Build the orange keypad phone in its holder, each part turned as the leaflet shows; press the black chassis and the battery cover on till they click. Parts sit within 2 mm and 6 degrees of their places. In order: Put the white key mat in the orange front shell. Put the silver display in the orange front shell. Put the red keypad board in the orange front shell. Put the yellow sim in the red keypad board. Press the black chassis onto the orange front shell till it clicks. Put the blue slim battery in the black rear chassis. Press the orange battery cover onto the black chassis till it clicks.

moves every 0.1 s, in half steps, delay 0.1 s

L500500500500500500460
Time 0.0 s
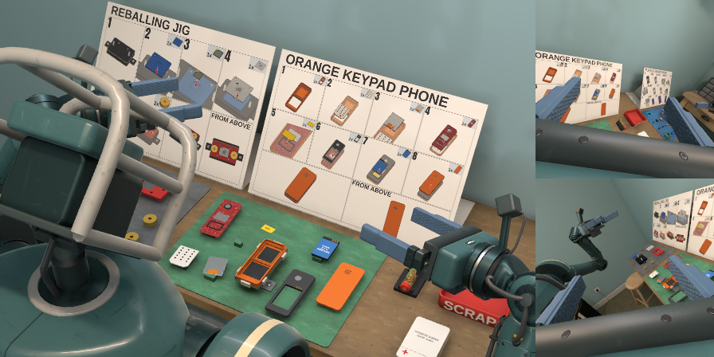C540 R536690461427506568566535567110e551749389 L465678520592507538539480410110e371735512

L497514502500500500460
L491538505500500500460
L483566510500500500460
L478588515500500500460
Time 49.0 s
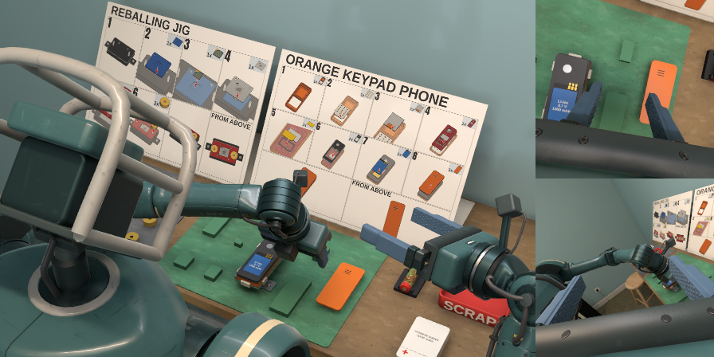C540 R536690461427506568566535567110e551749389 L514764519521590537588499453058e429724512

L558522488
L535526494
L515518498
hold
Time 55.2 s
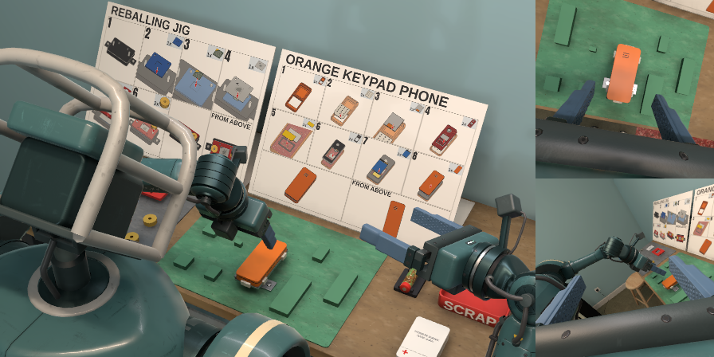C540 R536690461427506568566535567110e552749389 L487749518522590538588499452075e406718522

hold
hold
hold
hold
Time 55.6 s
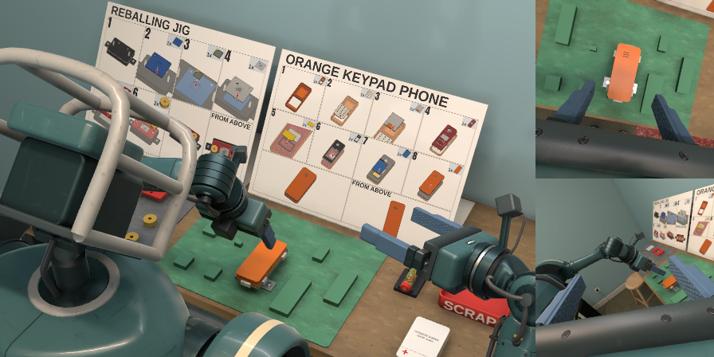C540 R536690461427506568566535567110e552749389 L487749517522590538588499452075e407718522

hold
hold
hold
hold
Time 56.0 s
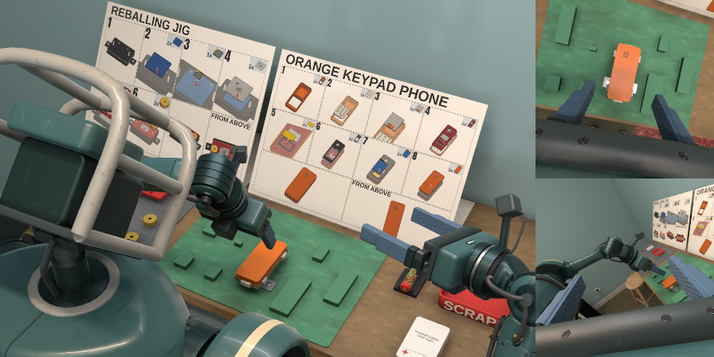C540 R536690461427506568566535567110e552749389 L487749517522590537588499452075e407718522

done
